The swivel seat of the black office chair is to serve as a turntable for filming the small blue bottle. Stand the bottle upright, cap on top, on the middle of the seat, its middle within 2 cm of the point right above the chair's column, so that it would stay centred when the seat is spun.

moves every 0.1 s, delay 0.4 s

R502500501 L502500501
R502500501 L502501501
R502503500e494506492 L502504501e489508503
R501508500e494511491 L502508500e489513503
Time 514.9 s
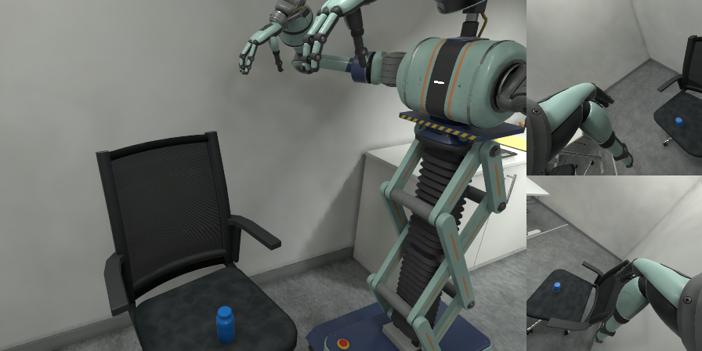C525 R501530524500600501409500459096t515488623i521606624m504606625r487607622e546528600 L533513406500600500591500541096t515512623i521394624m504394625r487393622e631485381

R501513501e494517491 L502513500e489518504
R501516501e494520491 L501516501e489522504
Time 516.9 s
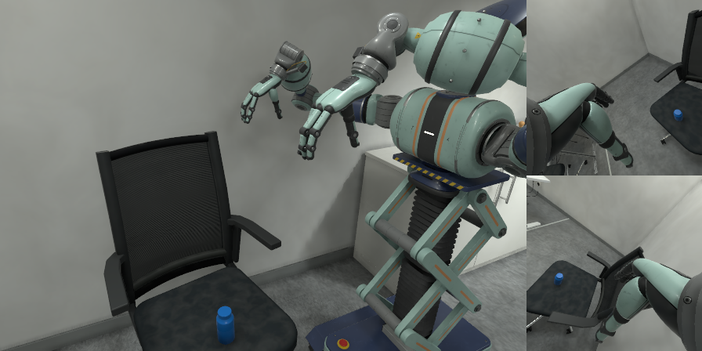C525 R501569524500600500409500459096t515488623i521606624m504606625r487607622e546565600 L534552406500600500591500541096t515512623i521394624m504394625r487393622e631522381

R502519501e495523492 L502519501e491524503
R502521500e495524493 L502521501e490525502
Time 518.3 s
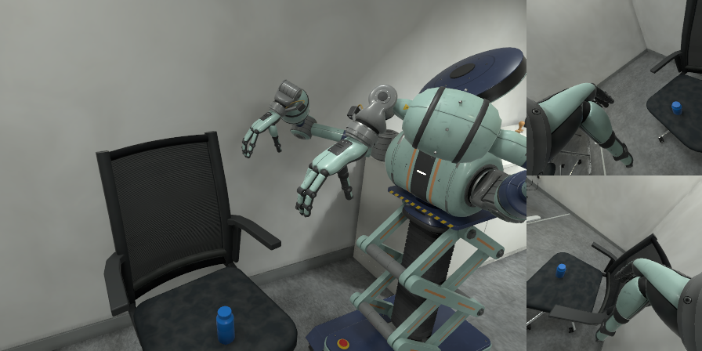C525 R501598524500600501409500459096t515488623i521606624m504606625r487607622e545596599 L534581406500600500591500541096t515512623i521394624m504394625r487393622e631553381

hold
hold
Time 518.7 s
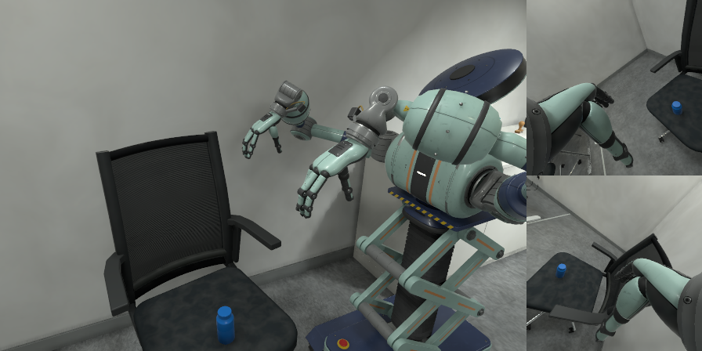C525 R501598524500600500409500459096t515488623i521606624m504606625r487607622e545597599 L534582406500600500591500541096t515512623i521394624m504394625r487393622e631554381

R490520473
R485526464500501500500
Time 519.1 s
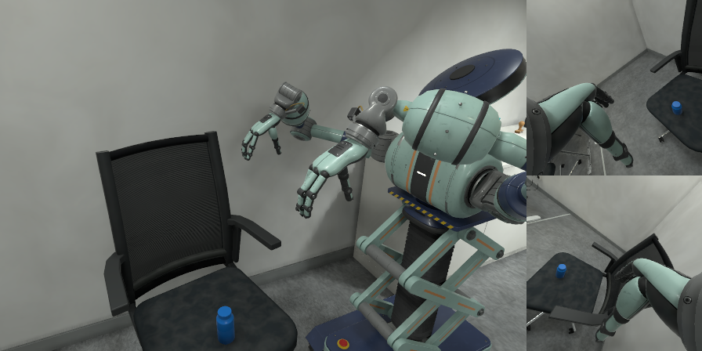C525 R500600522500600500409500459096t515488623i521606624m504606625r487607622e545597599 L534582406500600500591500541096t515512623i521394624m504394625r487393622e631554381

R487532458
R487532460499502500500
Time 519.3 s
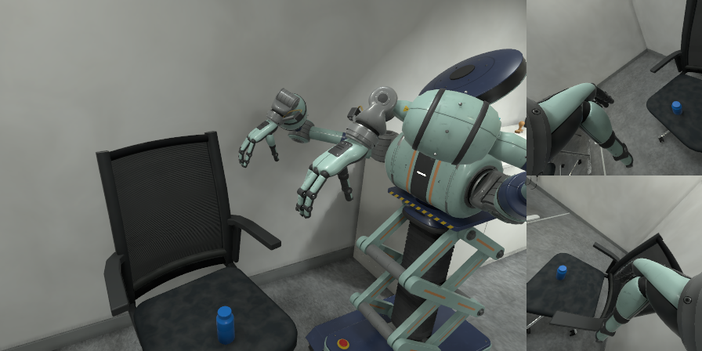C525 R497605515500600501408501460096t515488623i521606624m504606625r487607622e542598595 L534582406500600500591500541096t515512623i521394624m504394625r487393622e631554381

R487532460
R487531461500502501500
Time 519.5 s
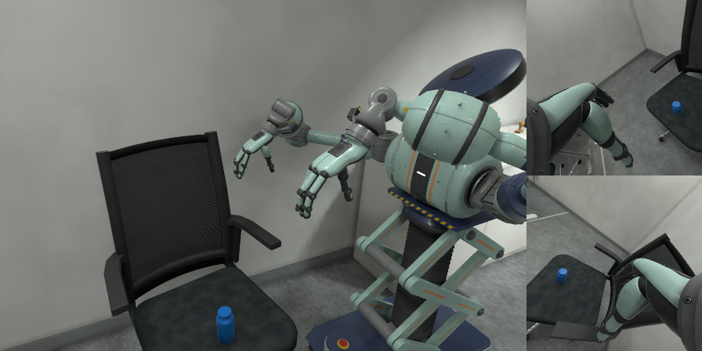C525 R494611506500600501408500462096t515488623i521606624m504606625r487607622e539601588 L534582406500600500591500541096t515512623i521394624m504394625r487393622e631554381

R488531461500502501500
R488531462
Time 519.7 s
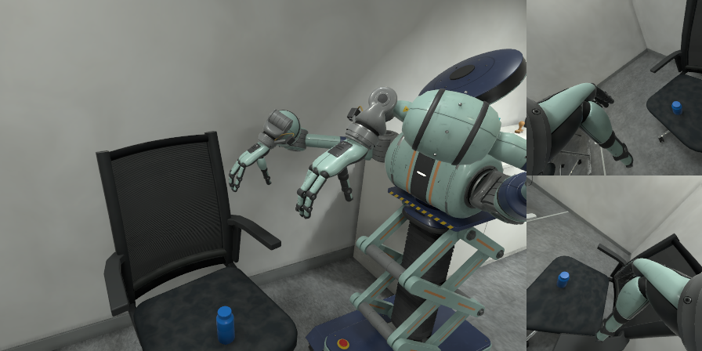C525 R491619497500600501407501462096t515488623i521606624m504606625r487607622e536603581 L534582406500600500591500541096t515512623i521394624m504394625r487393622e631554381

R487534464499501501500
R487534466499502501500
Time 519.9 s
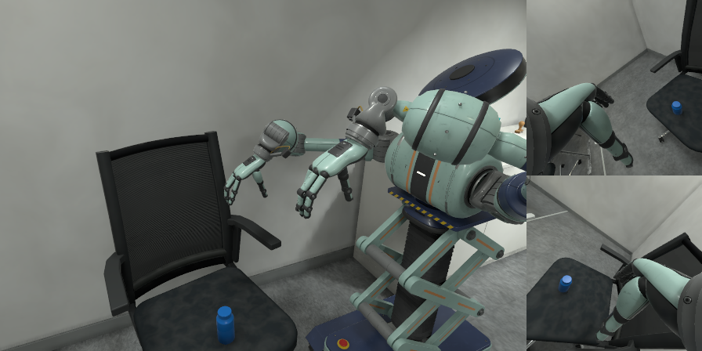C525 R487626488501600501407501464096t515488623i521606624m504606625r487607622e533606574 L534582406500600500591500541096t515512623i521394624m504394625r487393622e631554381

R489536466
R491539465500502501500
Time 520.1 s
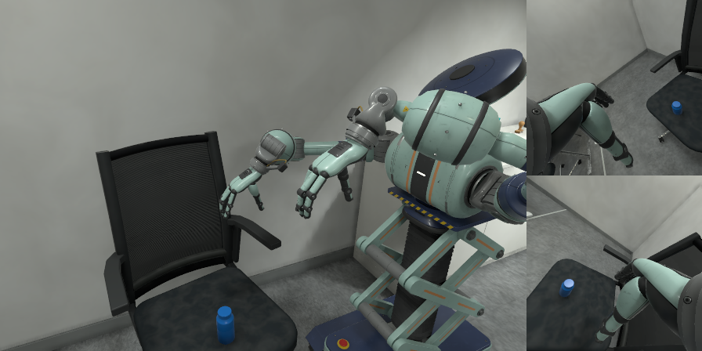C525 R485632479500600501406501465096t515488623i521606624m504606625r487607622e532609566 L534582406500600500591500541096t515512623i521394624m504394625r487393622e631554381

R492541466
R492541467499502501500
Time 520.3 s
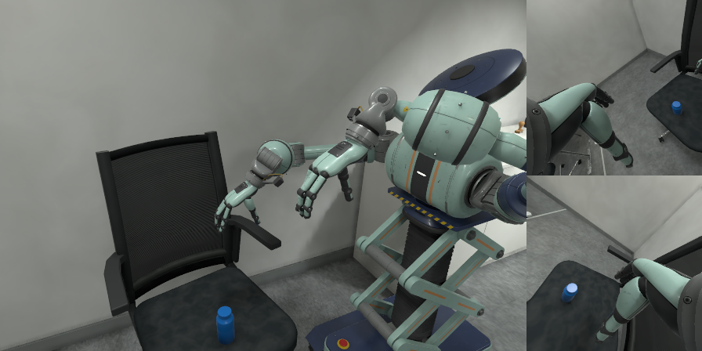C525 R481640471500600501406500466096t515488623i521606624m504606625r487607622e531611559 L534582406500600500591500541096t515512623i521394624m504394625r487393622e631554381

R492543471
R493545475499502500500e513521459
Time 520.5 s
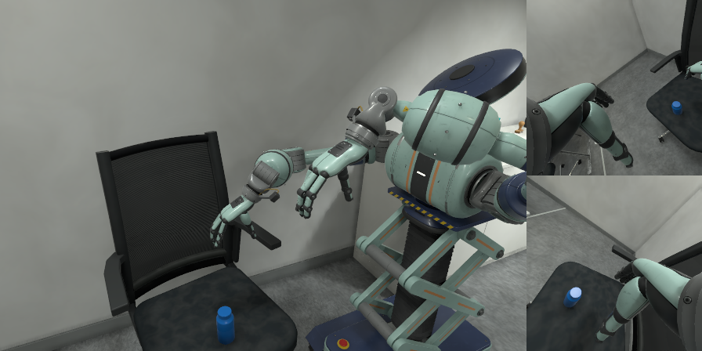C525 R479649463500600501406500467096t515488623i521606624m504606625r487607622e531614552 L534582406500600500591500541096t515512623i521394624m504394625r487393622e631554381

R494545482
R497541487
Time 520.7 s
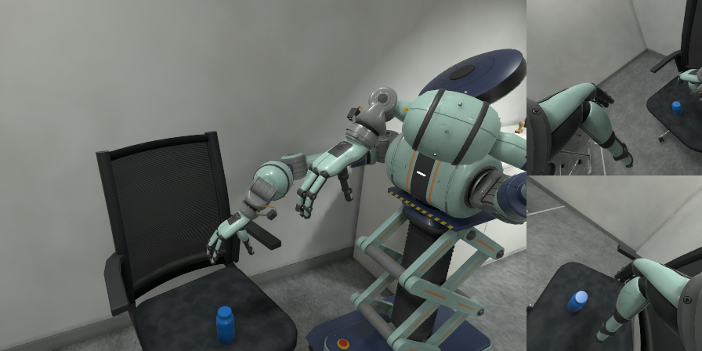C525 R477658456500600501405500468096t515488623i521606624m504606625r487607622e532617544 L534582406500600500591500541096t515512623i521394624m504394625r487393622e631554381

R498533493
R499526497
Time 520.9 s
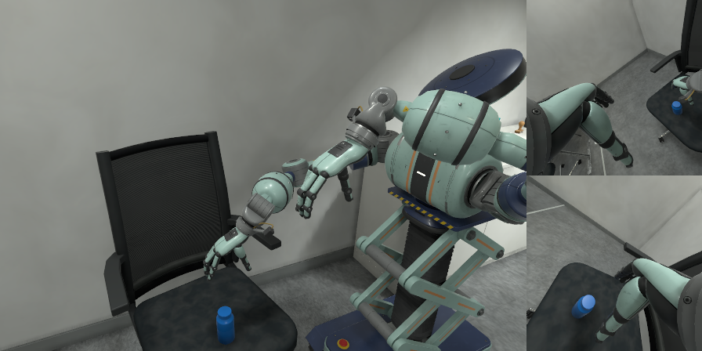C525 R475667449500600500405500469096t515488623i521606624m504606625r487607622e533621536 L534582406500600500591500541096t515512623i521394624m504394625r487393622e631554381

R500515500500500501500
R502505501
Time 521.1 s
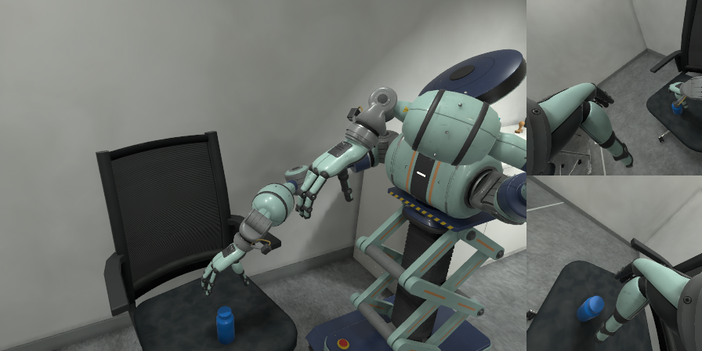C525 R474677445501600500405501470096t515488623i521606624m504606625r487607622e536625529 L534582406500600500591500541096t515512623i521394624m504394625r487393622e631554381

hold
hold
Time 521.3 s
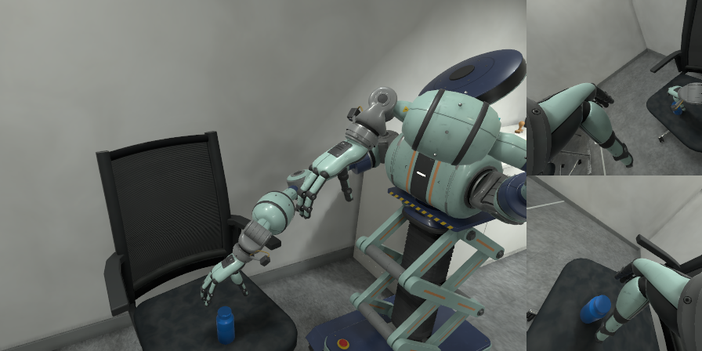C525 R473684444501600500405501470096t515488623i521606624m504606625r487607622e538628526 L534582406500600500591500541096t515512623i521394624m504394625r487393622e631554381

hold
hold
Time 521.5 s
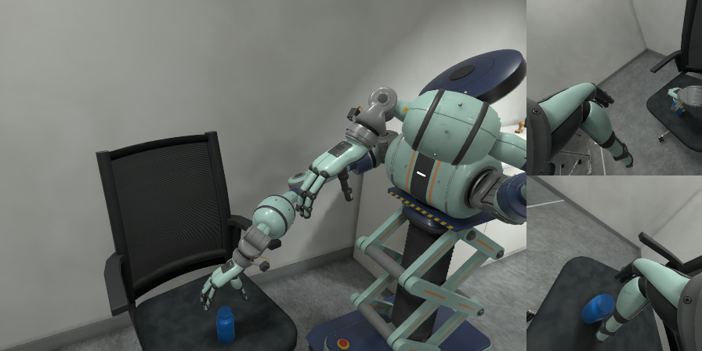C525 R473687443500600500405500470096t515488623i521606624m504606625r487607622e539629524 L534582406500600500591500541096t515512623i521394624m504394625r487393622e631554381

hold
R503498502
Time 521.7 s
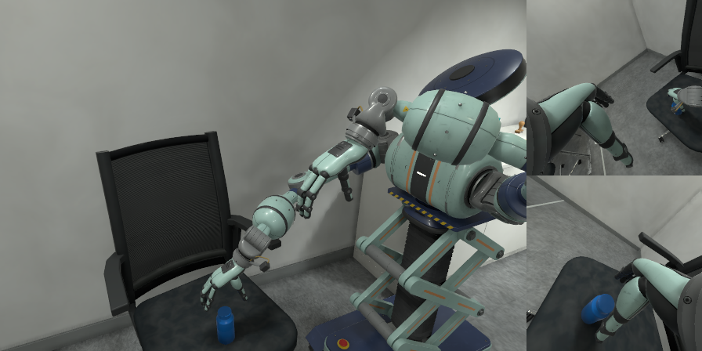C525 R473687443500600500405500470096t515488623i521606624m504606625r487607622e539629524 L534582406500600500591500541096t515512623i521394624m504394625r487393622e631554381

hold
hold
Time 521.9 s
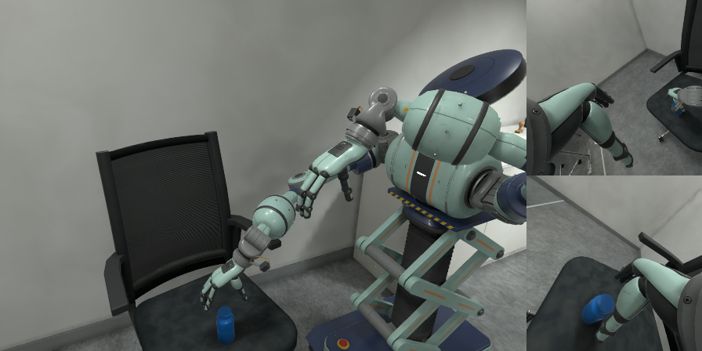C525 R473687443500600500405500470096t515488623i521606624m504606625r487607622e539629524 L534582406500600500591500541096t515512623i521394624m504394625r487393622e631554381

R502498501
hold
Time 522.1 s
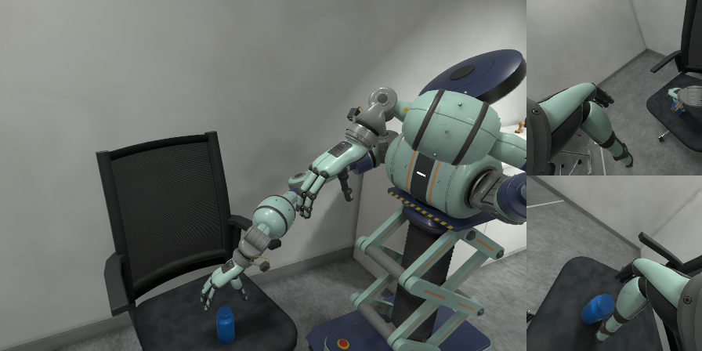C525 R473687443500600500405500470096t515488623i521606624m504606625r487607622e539629524 L534582406500600500591500541096t515512623i521394624m504394625r487393622e631554381

R502501501t500502501i500498501m500498500r500498500
R501509502t500504501i500495501m500495500r500495500
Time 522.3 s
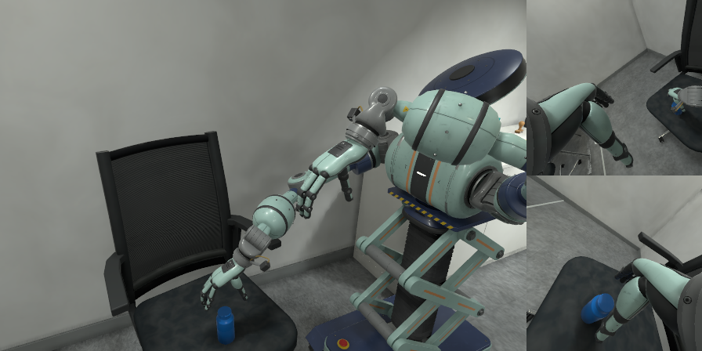C525 R473687444500600500405500470096t515488623i521606624m504606625r487607622e539629525 L534582406500600500591500541096t515512623i521394624m504394625r487393622e631554381

R501519503t500504501m500495500r500495500
R501526503t500504501i500498501m500499500
